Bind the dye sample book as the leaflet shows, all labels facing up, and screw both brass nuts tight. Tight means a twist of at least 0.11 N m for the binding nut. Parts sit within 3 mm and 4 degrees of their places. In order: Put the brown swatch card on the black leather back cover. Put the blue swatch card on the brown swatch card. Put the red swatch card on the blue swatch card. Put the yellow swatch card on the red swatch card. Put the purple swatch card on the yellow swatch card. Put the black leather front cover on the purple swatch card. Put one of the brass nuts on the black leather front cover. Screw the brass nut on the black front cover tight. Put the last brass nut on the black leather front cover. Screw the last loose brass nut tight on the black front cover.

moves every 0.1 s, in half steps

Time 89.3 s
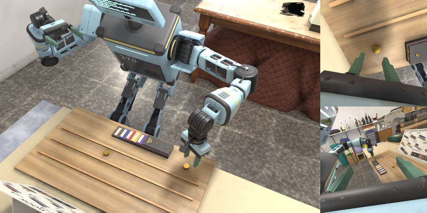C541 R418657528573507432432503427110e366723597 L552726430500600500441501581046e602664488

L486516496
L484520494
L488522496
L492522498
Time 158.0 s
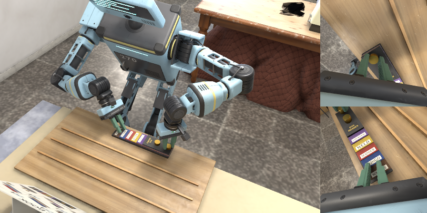C541 R479731470548574453430500428016e400722543 L530727448500600500404500474024e597662485

L500502500500606500500
L500502500500606500500
L500502500500608500500e504502502
L500502500500608500500
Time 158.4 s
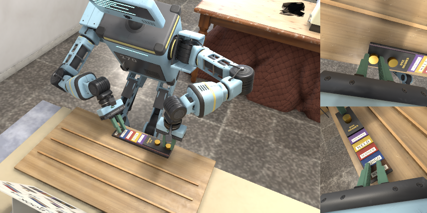C541 R479731470548574453430500428016e400722543 L530728448500600500414500550024e597662485

L500502500498608500500
L500502500498606500500e500502500
L500502500500606500500
L500502498500608498500
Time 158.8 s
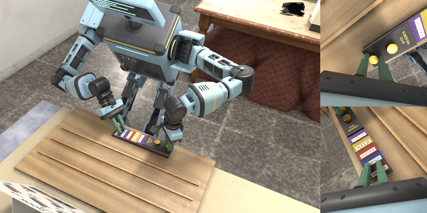C541 R479731470548574453430500428016e400722543 L530728448500600500475500597024e597663485

L500502498498608500500e500502500
L500502498498608500500
L500502498498608500500
L500502498498608500500
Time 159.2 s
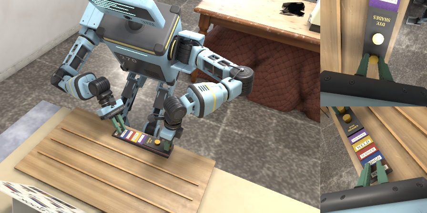C541 R479731470548574453430500428016e400722543 L530728448500600500544500590024e597664484

L500502498498608500500e504502502
L500502498498608500500
L500502498498608500500e502496502
L500502498498608502500
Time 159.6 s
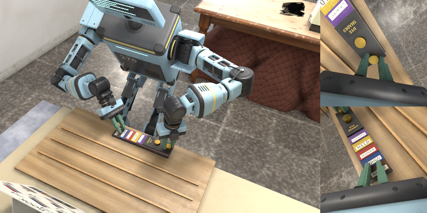C541 R479731470548574453430500428016e400722543 L530728448501600500598499522024e597664484

L500502498498608502500
L500502498498608500500
L500502498500606500500e500502500
L500502498500590500500
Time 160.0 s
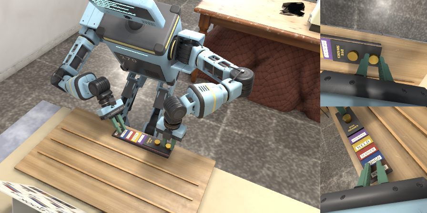C541 R479731470548574453430500428016e400722543 L530728448500600500584500446024e597665484

L500502498500572500500
L500502498500548500500
L500500498500528500500
hold
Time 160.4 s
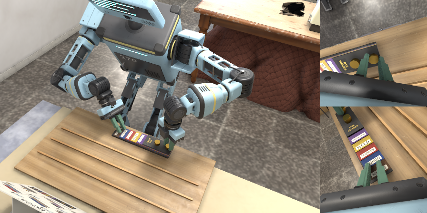C541 R479731470548574453430500428016e400722543 L530728448500600500557500418024e597666484

hold
hold
L500500498500500500514
L500500498500500500509
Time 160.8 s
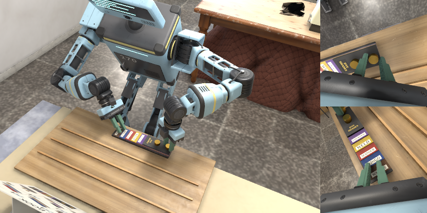C541 R479731470548574453430500428016e400722543 L530728448500600500556500417036e597666484

hold
hold
L500502500500476500500
L500502500500434500500e500490502
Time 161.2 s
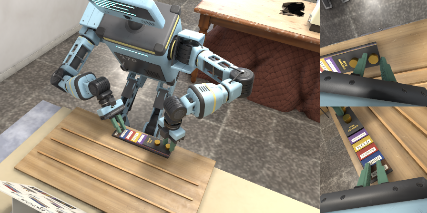C541 R479731470548574453430500428016e400722543 L530728448500600500567500425033e597666484

L500502500500404500500
L498500500500394500500
L500502500502392500500
L500500500500392502500e502498502
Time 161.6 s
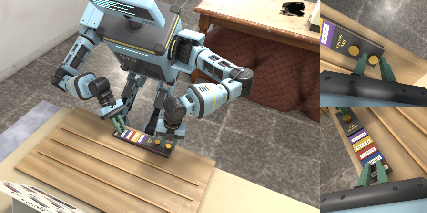C541 R479731470548574453430500428016e400722543 L530728448500600500600500494033e597665484

L500500500500392502500
L500500500500394500500
L500502500502394500500e498494500
L500500498502392500500
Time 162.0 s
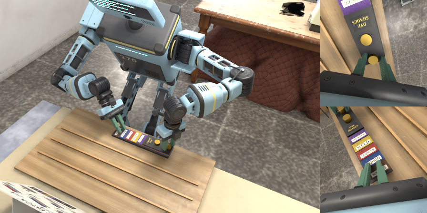C541 R479731470548574453430500428016e400722543 L530728448500600500574500567033e597664485

L500500498500392500500
L500500500500394500500e502496502
L500500500500394502500
L500500498500392502500
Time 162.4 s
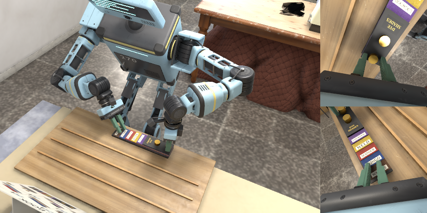C541 R479731470548574453430500428016e400722543 L530727448500600499514501599033e597663485

L500502498502392500500e498492500
L500502498502392500500
L500500500500394500500
L500502500500394500500
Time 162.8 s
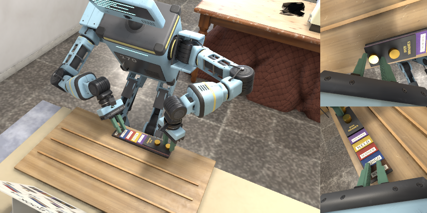C541 R479731470548574453430500428016e400722543 L530728448500600500432500573033e597663485

L500500500502392500500e498494500
L500500500502392500500
L500500500500394500500
L500502500500392500500e498496500
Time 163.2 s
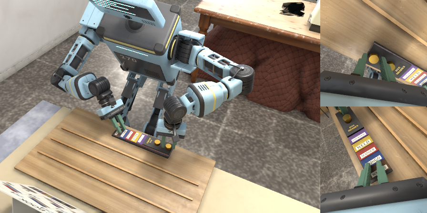C541 R479731470548574453430500428016e400722543 L530728448500600500400500502033e597662485

L500502498500392500500
L500500498500394500500
L500500498502392500500e498492500
L500500500502392500500
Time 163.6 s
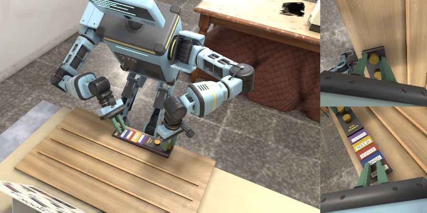C541 R479731470548574453430500428016e400722543 L530728448500600500429500430033e597661485

L498500500500392500500
L500502500500394500500e500492502
L500500498500402500500
L500500498500418500500
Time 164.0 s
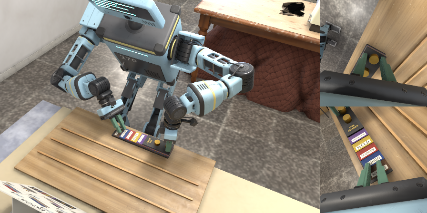C541 R479731470548574453430500428016e400722543 L530728448500600500496500400033e596659485

L500500500500442500500
L500502500502464500500
L500502500502480500500
hold
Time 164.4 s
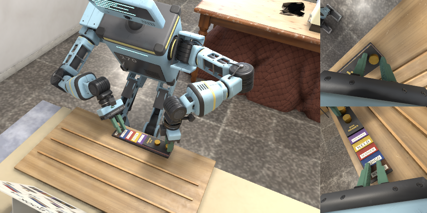C541 R479731470548574453430500428016e400722543 L530728448500600500520500402033e596660485

hold
hold
L500500498500500500467
hold
hold
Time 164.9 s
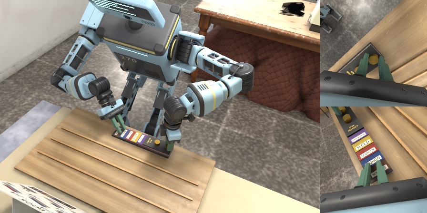C541 R479731470548574453430500428016e400722543 L530728448501600500521500402024e596660485

hold
L498500500500524500500
L498500500500566500500
L498500500500598502500e500500500
